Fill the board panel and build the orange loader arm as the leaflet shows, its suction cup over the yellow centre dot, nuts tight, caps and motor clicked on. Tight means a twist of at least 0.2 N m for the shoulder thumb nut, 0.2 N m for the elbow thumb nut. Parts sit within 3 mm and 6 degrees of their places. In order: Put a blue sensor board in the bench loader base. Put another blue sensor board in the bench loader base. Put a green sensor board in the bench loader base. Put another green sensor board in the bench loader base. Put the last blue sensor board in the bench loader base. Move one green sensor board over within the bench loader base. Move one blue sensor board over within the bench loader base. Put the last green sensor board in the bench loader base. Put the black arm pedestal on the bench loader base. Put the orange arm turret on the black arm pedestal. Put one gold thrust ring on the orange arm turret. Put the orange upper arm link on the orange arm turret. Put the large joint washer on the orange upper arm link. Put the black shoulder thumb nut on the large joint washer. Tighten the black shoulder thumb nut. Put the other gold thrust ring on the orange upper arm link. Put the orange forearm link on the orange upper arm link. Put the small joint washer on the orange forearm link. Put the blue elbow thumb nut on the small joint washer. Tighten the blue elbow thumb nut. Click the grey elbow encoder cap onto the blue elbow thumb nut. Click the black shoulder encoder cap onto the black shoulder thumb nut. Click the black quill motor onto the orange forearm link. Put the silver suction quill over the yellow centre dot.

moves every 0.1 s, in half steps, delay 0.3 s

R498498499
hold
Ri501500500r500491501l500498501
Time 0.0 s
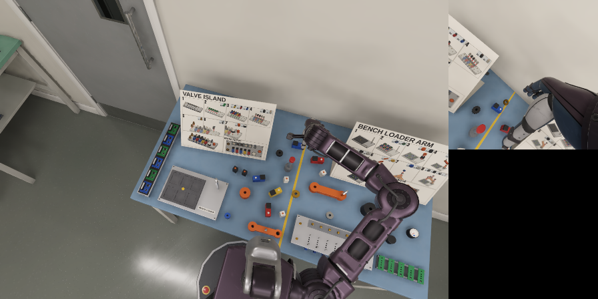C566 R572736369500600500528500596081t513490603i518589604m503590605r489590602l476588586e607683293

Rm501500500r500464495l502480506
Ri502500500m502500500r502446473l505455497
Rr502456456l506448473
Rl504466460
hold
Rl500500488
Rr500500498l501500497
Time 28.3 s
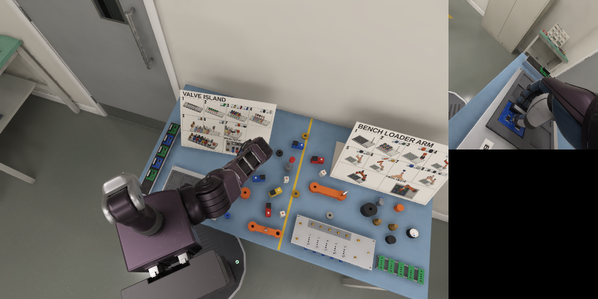C566 R452808328500600500406499535021t512522605i520557605m506556605r492534555l482533550e527735353

R410458555i500502500e421478557
R405468558499498496500e412474556
R403474559499498496500e410472548
R402476557499498496500e412472539
R402480557499500496500e414472533
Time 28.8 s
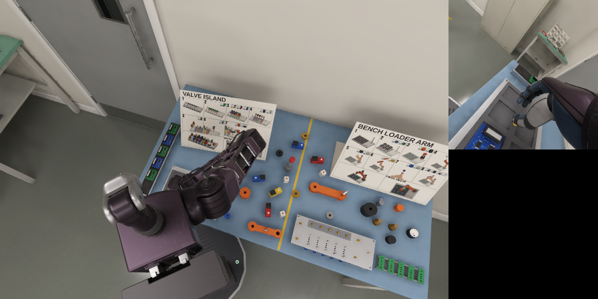C566 R441797336501600500406501535020t512522605i520555606m506556605r492534555l482533550e518731361

R408486555499500496500e418472525
R417492550
R431500542499498498500
R454508527
R473514514
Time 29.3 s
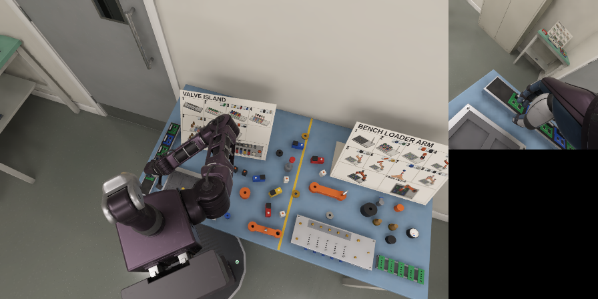C566 R414791352505600498406506534021t512522605i520556605m506556605r492534555l482533550e491723371

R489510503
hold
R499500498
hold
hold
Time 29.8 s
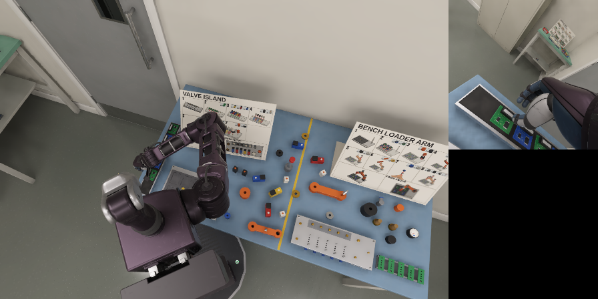C566 R406793357506600498406507533021t512522605i520556605m506556605r492534555l482533550e485723371

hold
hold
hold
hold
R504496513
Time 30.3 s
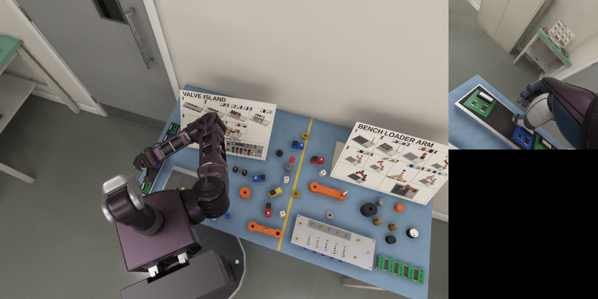C566 R406794357506600498406506533021t512522605i520556605m506556605r492534555l482533550e485723371

R509490529
R516488545
R518488553
R518494553
R515502543
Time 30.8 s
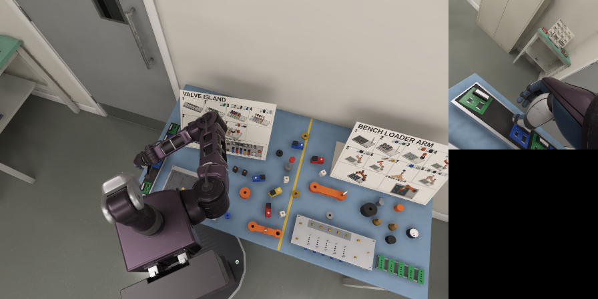C566 R407792362506600498406506533021t512522605i520556605m506556605r492534555l482533550e487720373

R510510526499498498500
R503512511e494496502
R499508502e496496501
Re498500501
hold
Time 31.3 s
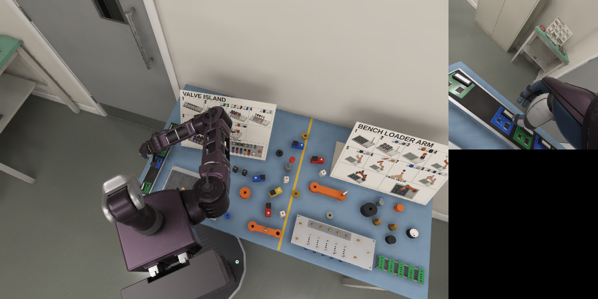C566 R411793373507600498406507532021t512522605i520556605m506556605r492534555l482533550e490716374

hold
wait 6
R499498496
hold
hold
hold
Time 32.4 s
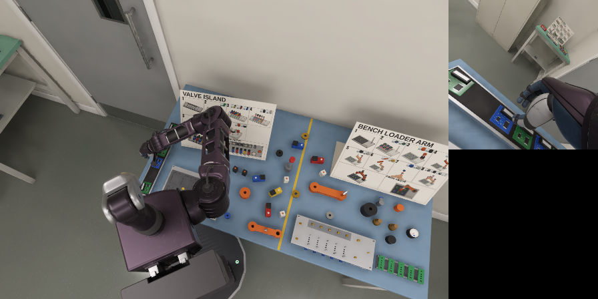C566 R411794373507600498406507532021t512522605i520556605m506556605r492534555l482533550e489716374

R499518498500502500500
R497536497
R497548497
R497548497
R499540496
R499528498
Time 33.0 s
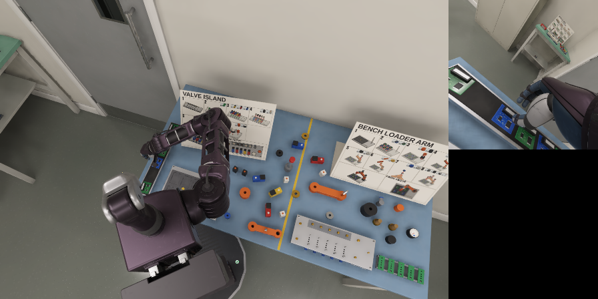C566 R411797373507600497406507533021t512522605i520556605m506556605r492534555l482533550e489719373

R499512498
hold
R499500496
hold
hold
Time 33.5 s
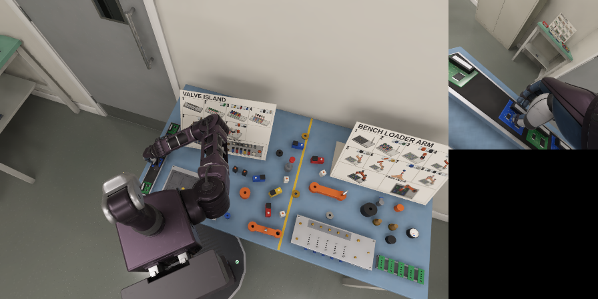C566 R411806373507600497406507533021t512522605i520556605m506556605r492534555l482533550e487725371

Rt500506500i500495500m500495500
hold
Rt500506500i500495500m500495500
Rt500506500i500494500m500495500
Rt500504500m500495500
Rt500503499i499498499m500499499
Rt501509497i499498498m499498498r500500499
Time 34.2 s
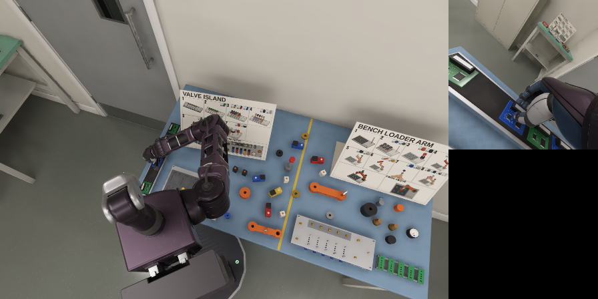C566 R411806372507600497406507533011t512528605i520551606m506551606r492534555l482533550e487725371

Rt502514495i499496498m499496497r500500497l500500498
Rt502514495i499494498m499494497l501500498
hold
Rt501512496r500500498l501501498
Rr500500498
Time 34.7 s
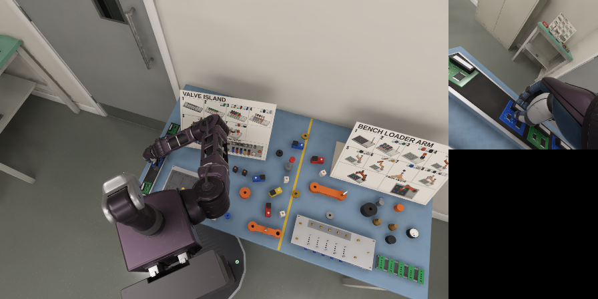C566 R411806372507600497406507533008t512529605i520550605m505550605r492534554l482533549e487725371

Ri498493498r500500498l500500498
R499496498
R501478498r500500498l500500498
R505458494e514472510
R526448482500502500500e537466512
R551448468r500501498l500501499
